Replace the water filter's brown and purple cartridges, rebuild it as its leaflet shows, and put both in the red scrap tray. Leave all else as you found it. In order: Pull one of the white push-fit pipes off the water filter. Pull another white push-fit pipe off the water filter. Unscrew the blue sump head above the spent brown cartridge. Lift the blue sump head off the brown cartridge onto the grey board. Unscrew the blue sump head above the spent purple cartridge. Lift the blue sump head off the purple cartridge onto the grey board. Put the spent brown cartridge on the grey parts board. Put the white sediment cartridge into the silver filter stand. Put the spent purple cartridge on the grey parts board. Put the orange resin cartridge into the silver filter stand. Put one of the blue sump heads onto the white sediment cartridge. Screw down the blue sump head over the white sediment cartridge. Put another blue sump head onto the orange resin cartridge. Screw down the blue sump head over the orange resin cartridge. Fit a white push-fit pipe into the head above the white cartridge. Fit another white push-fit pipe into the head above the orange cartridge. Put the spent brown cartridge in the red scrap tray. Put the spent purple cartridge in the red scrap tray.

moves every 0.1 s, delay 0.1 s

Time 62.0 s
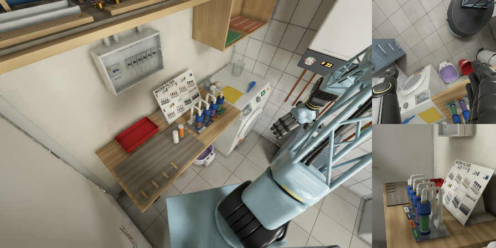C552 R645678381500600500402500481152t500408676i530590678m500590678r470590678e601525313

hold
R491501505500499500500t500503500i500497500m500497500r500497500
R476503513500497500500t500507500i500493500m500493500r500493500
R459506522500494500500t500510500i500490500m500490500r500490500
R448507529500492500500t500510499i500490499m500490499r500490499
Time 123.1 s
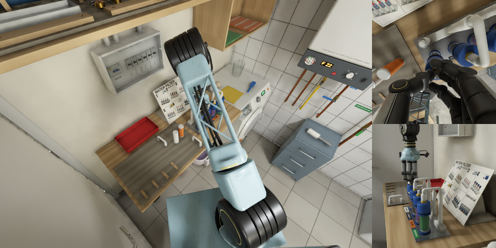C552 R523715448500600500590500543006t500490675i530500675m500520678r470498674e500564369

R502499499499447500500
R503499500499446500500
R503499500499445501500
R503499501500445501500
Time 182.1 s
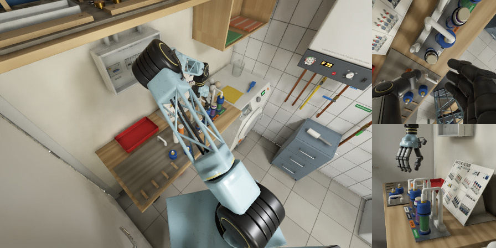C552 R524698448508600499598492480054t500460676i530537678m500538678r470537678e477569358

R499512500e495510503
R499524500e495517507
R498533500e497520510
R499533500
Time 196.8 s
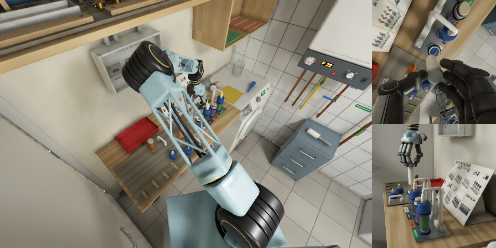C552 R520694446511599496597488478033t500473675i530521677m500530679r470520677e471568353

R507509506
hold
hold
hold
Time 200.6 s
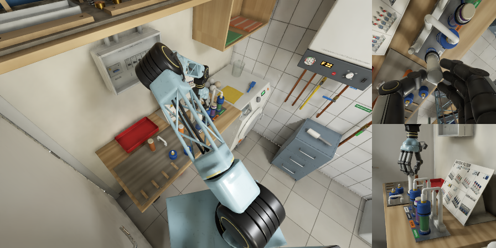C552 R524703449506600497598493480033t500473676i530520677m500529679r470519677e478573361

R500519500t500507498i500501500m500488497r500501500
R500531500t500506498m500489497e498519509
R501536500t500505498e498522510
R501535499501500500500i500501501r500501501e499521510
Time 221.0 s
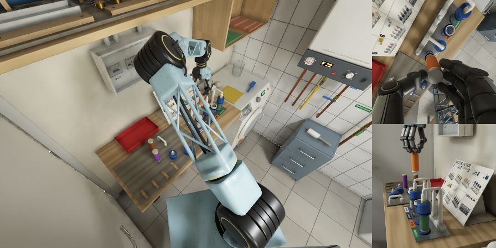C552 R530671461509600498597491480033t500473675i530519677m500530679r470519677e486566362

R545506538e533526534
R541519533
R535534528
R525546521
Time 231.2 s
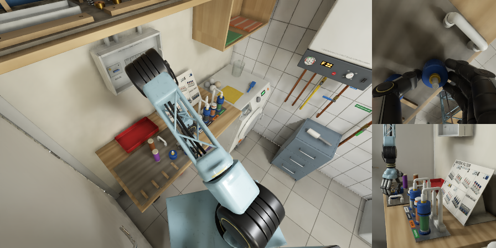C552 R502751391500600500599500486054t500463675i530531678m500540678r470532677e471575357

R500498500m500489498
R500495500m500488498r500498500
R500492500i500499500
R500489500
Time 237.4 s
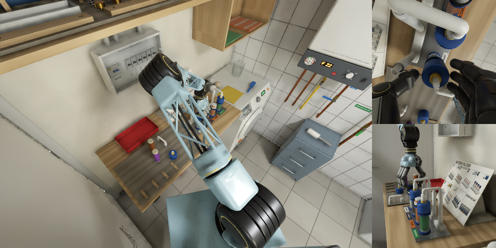C552 R524723448502600501588499452068t500454676i530543678m500546678r470543678e478583366

R500478501499500501500e500490495
R498479501e499490494
Re500494497
hold
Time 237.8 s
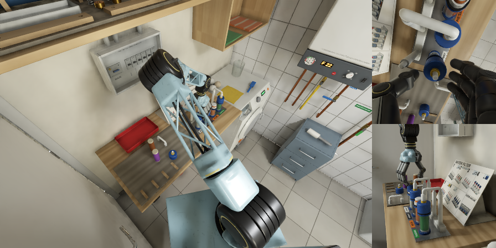C552 R524716448500600500588500452066t500454676i530543678m500544678r470543678e479579365

R501501500
R500500500
Rt500502500i500498500m500498499r500498500
Rt500505500i500495500m500494499r500495500
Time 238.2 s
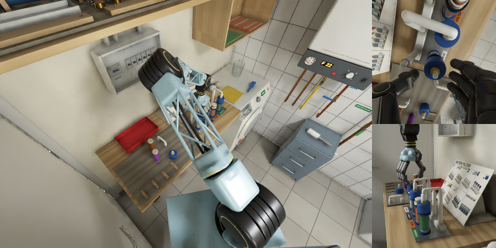C552 R524715448500600500588500452066t500454676i530543678m500544678r470543678e479579365

Rt500508500i500492500m500491500r500492500
Rt500511500i500490500m500490500r500489500
Rt500512500i500489500m500489500r500489500
Rt500512500i500488500m500489500r500488500
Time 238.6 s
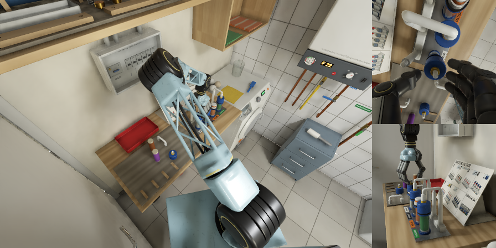C552 R524715448500600500588500452047t500463676i530534678m500534678r470534678e479579365

Rt500511500i500489500m500489500r500490500
Rt500505498i500497499m500498499r500497499
Rt500500501i500499500m500500501r500499500
Rt500502500i500498500m500498500r500498500
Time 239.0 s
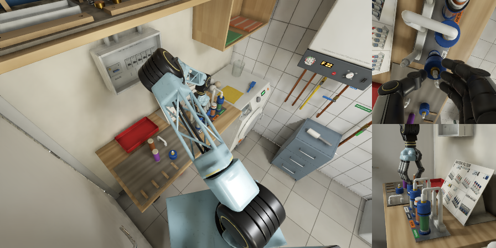C552 R524715448500600500588500452027t500474675i530524678m500524677r470524678e479579365

Rt500504500i500498500m500498500r500498500
Rt500514495i500492498m500493498r500493498
Rt500501500i500499500m500498500r500499500
Rt500504500i500498500m500497500r500498500
Rt500495502i500502501m500501501r500502501
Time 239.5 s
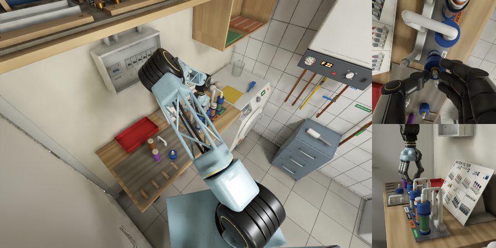C552 R524715448500600500588500452017t500480674i530520677m500521677r470520677e479579365

hold
Rt500497501
hold
hold
R499500501500497500500
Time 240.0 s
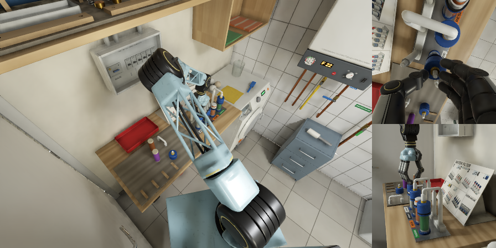C552 R524715448500600500588500452021t500476676i530521678m500521678r470521678e479579365

R499500502500491501500
R499500502500479501500
R500500500500467500500
R500500498500458500500e524480504
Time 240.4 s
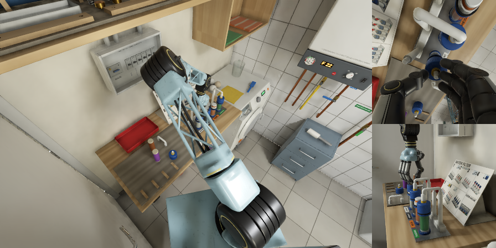C552 R523715449500600500596500470022t500476676i530521678m500521678r470522678e481578365

R500499498500454500500
R502499499500452500500
R501500498499450500500
R501500498499450500500
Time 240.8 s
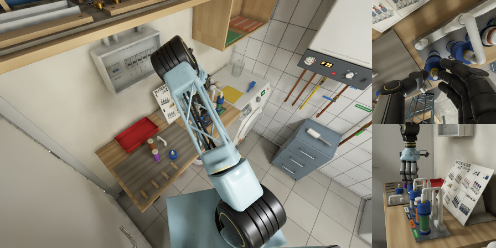C552 R524715448500600500594500534022t500476676i530521678m500521678r470522678e490570367

R502499498500450500500
R503499499500449501500
R502500499499448501500
R502500500499448500500e525491504
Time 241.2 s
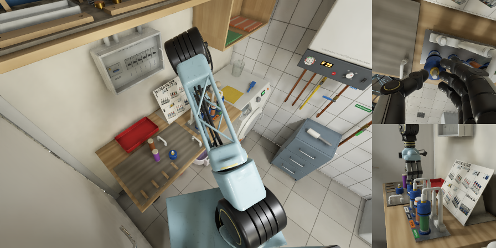C552 R524715448500600500540500592022t500476676i530521678m500521678r470522678e503563369

R502500500500447500500
R501499500500447500500
R503499501500446501500e527493504
R502500501499445500500
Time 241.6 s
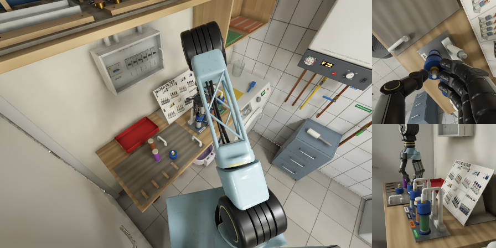C552 R525715448500600500475500597022t500476676i530521678m500521678r470522678e511561370

R501500501499445500500
R500500501500445500500
R502500501500445501500
R501500501500444501500
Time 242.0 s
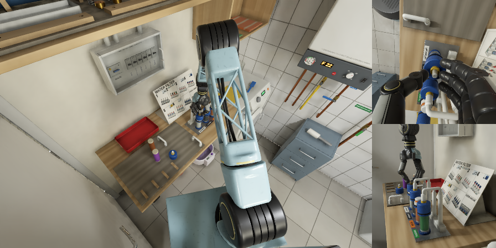C552 R526715448500600500410500543022t500476676i530521678m500521678r470522678e525558372

R500500502500444500500
R499500501500445500500
R500500501500445500500e527502503
R500500501499446501500
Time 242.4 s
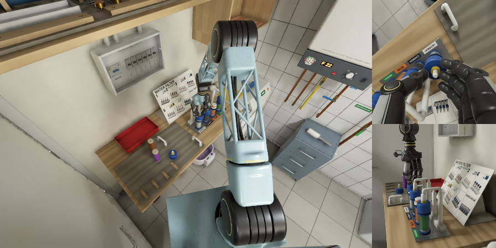C552 R526715449500600500403500476022t500476676i530521678m500521678r470522678e534558373

R500500501499452500500
R500499501500461500500
R499499500501478500500
R500500500500492501500
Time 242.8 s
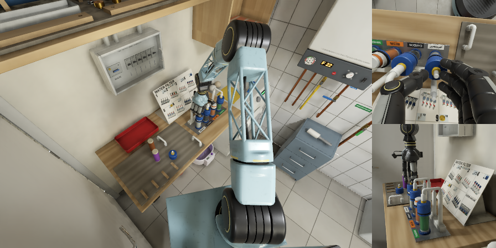C552 R526715449500600500437500422022t500476676i530521678m500521678r470522678e545559374

R499500500
hold
hold
Rt500503500i500497500m500496500r500497500
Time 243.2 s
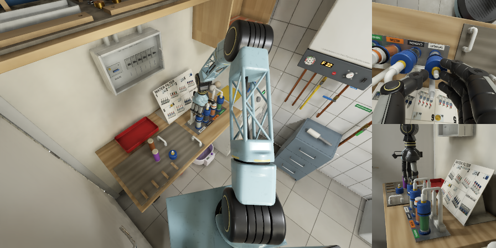C552 R526715449500600500438500421022t500476676i530521678m500521678r470522678e546560375

Rt500504500i500496500m500495500r500496500
Rt500504500i500495500m500495500r500495500
Rt500504500i500495500m500500499r500495500
Rt500504500i500495500m500501499r500495500
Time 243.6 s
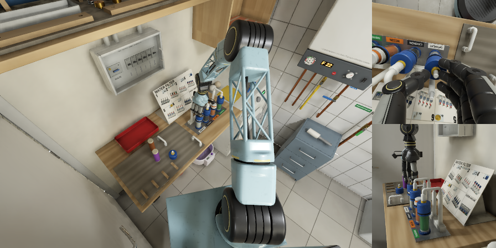C552 R526715449500600500438500422015t500480676i530516678m500519679r470517678e546560375

Rt500504500i500495500r500495500
Rt500504500i500495500r500495500
Rt500504500i500495500r500495500
Rt500504500i500495500r500495500
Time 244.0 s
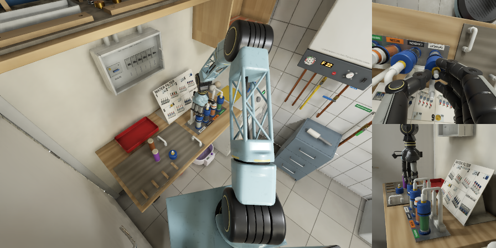C552 R526715449500600500438500422013t500484676i530511678m500521678r470512678e546560375

Rt500504500i500496500r500496500
Rt500504500
Rt500500499i500499500r500499500
Rt500508496i500496498m500495499r500496498
Rt500517492i500491496m500490497r500491496
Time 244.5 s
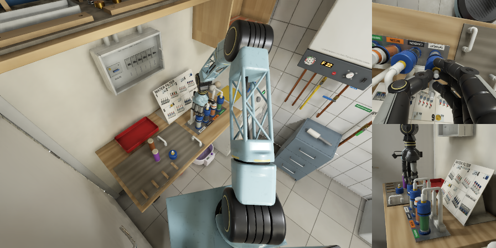C552 R526715449500600500438500422010t500488676i530507678m500521678r470507678e546560375

Rt500522488i500489494m500487495r500489494
Rt500520489i500492496r500492496
R500499499t500519490i500495498m500485495r500495498
R501499499r500498500
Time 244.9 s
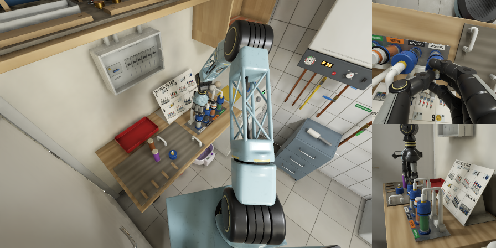C552 R526715449500600500438500422006t500492674i530497673m500521678r470497673e546560375

Ri500499500m500484495
hold
R501499499500510499500m500483494r500499500
R501499498500525499500
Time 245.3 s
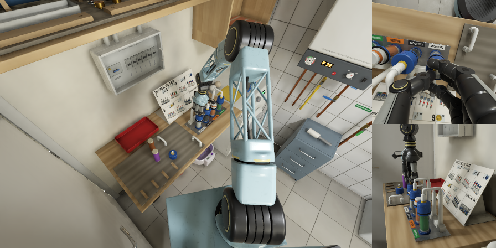C552 R526715450499600500438499422006t500492674i530495672m500521678r470495673e546560375

R501499497500540500500e476494497
R501499497501550500500
R500499496501555499500
R499499496500557499500
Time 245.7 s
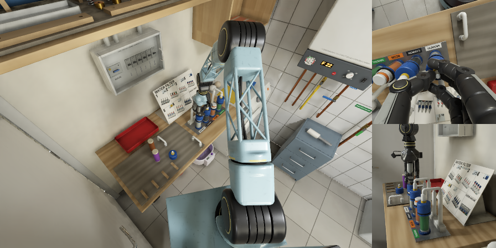C552 R527716449499600500405499469006t500493674i530495672m500522678r470494673e535559374

R498499497500557500500t500517491i500499500m500481494
R498499498500557500500
R497499498500557499500
R497499499500557499500
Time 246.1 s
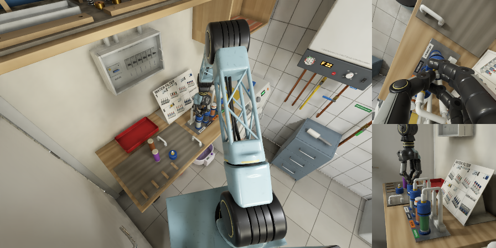C552 R527715448499600500407499537006t500493674i530494672m500522678r470494673e527558373

R497499500500556499500
R497499500500555499500e466506495
R496500501500555499500
R496500502501555499500
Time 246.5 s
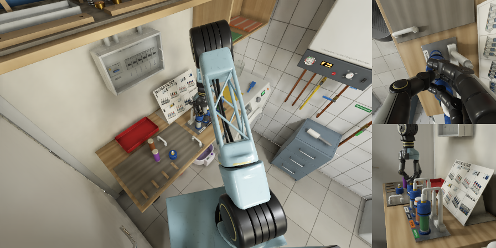C552 R526716447500600499461500592006t500492674i530494672m500521678r470494673e515560371

R497499503501554500500
R498500503501553500500m500481493e470511496
R498500504500552500500
R499499504500552499500
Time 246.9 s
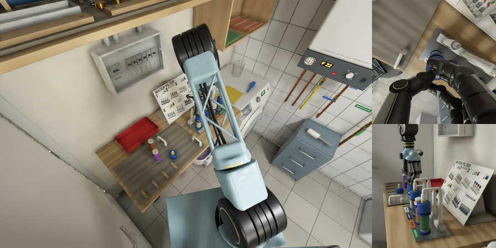C552 R524716447499600500535500594005t500492674i530494672m500521678r470494673e504563369

R499500505500551499500
R500500505501551499500
R501499505501550500500t500518491
R502499504500550500500e478516497
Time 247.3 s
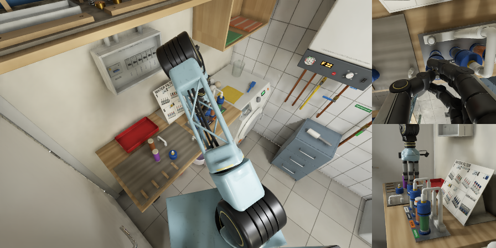C552 R523716448500600500592500540006t500492674i530494672m500521678r470494673e491569367

R502500504500550500500e477518497
R502500504500549499500r500499500e473522496
R503500503501548499500i500499500e475521496
R504499503501547500500m500480493
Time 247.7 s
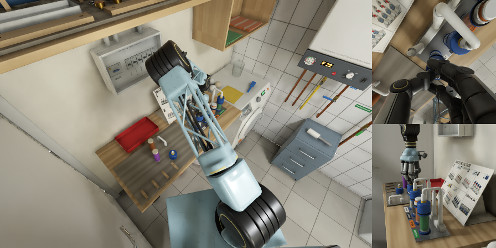C552 R523716448500600500598500481005t500492674i530494672m500521678r470494673e484575366

R504499502500545500500
R504500502500539500500
R503500501500525499500
hold
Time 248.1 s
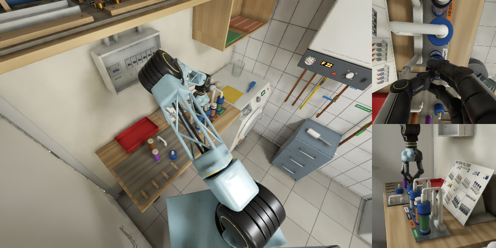C552 R523716449500600500569500428006t500493674i530493672m500522678r470493673e478581365

R502499499500502500500
hold
Rm500478492
R502499499500497500500t500509496m500489497
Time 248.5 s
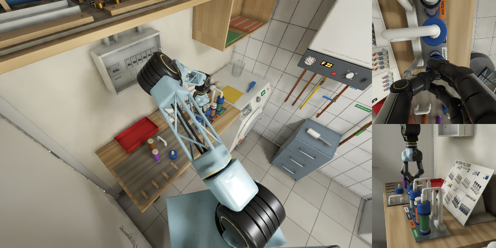C552 R523716450500600500562500422006t500493674i530493672m500522679r470493673e477582365

R502499499500494500500t500501500m500499500e500500500
R502499498500485500500t500499500i500501500m500501500r500501500
R501499498500473500500
R501500497500462500500t500500499i500502500m500501499r500502500e521480504
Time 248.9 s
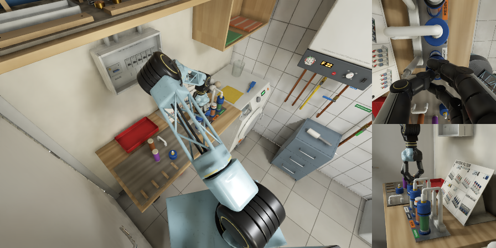C552 R523715449500600500573500431009t500490676i530493672m500523679r470494673e478580365

R501500497500455500500t500500499i500502500m500501500r500502500
R501500497500451500500t500496499i500506501m500505500r500506501
R500500497499450500500t500491500i500517504m500507500r500517504
R500499497499451500500t500486500i500518504m500509500r500522505
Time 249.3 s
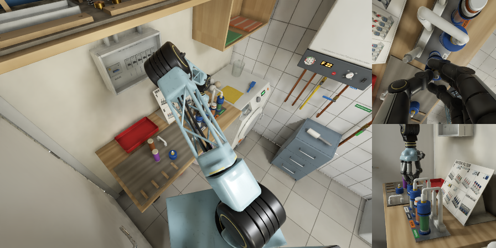C552 R523716449500600501599500487016t500487675i530497673m500526679r470498673e487572367

R501500498499451500500t500489501i500519504m500505500r500519504
R502500498500450500500t500495500i500513502m500501499
R501500498500449500500t500499500r500506500
R501499499500449501500i500504501m500498500r500503500
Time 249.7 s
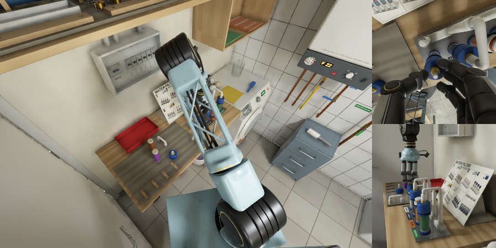C552 R524716448500600500588500547032t500476676i530517677m500532678r470518678e494568368

R502499499499448501500m500498500
R503500500499448500500m500497500
R502500500500447500500m500497500e524492504
R501500500500447500500m500497500
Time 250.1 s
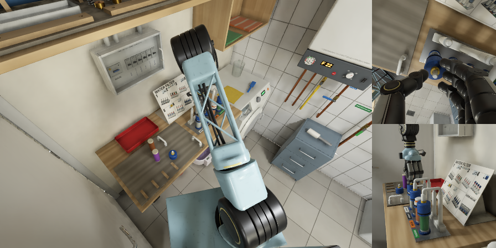C552 R524715448500600500535500594030t500476676i530521678m500529678r470521678e506562370

R502499500500446500500m500497500
R502500500499445500500m500497500
R502500501499445501500m500497500
R501499501499444501500m500497500
